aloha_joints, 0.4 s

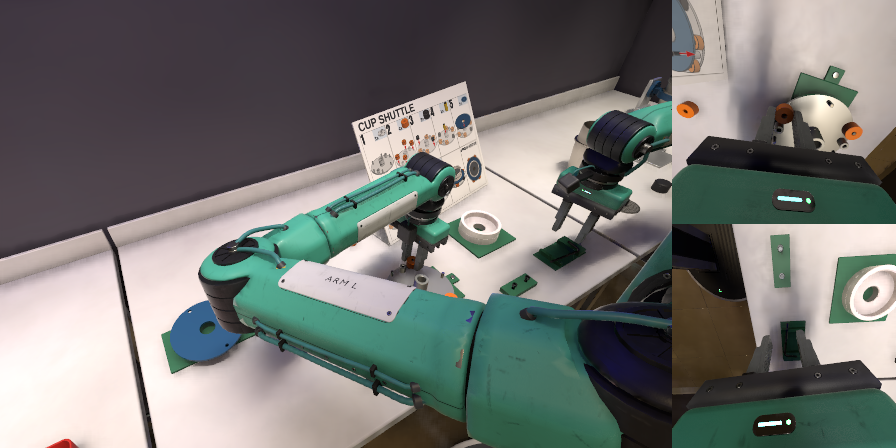R joints 84 56 -90 142 -97 90 -14, 360 -203 980, 0 0 -100, 98 17 0, 36. L joints 71 31 -85 111 74 -92 -1, 495 79 908, -1 0 -100, -98 -17 1, 25. Torso joints 663. Base. Camera 78 487 1471, 68 -36 -64, -47 -88 0
[1.246, 0.542, -1.475, 1.943, 1.288, -1.603, -0.015, 0.23, 1.458, 0.973, -1.573, 2.473, -1.689, 1.563, -0.244, 0.33, 0.663, 0.000, 0.000, 0.000]

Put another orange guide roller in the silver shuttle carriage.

[1.239, 0.541, -1.479, 1.938, 1.279, -1.596, -0.018, 0.18, 1.458, 0.974, -1.573, 2.472, -1.689, 1.562, -0.245, 0.33, 0.663, 0.000, 0.000, 0.000]
